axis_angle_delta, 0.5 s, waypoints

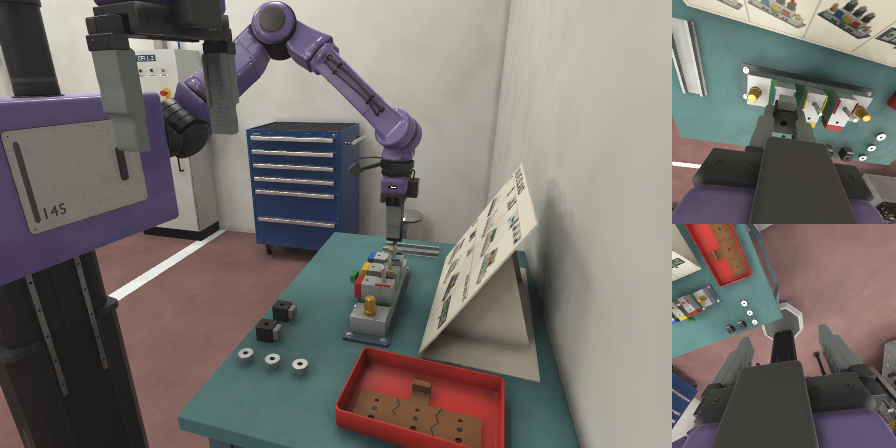R 479 -105 424, 0 0 -100, 0 -100 0, 94. L 496 418 146, 0 0 -100, 18 -98 0, 29. Base. Camera 773 -366 468, -44 82 -35, 88 47 -2

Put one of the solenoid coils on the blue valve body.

right position: 0.0 0.0 0.0
left position: 0.0 0.0 -0.5; rotation: 0.48 -0.87 0.09 0.2; gripper: 2.3
base: 0.0 0.0 0.0
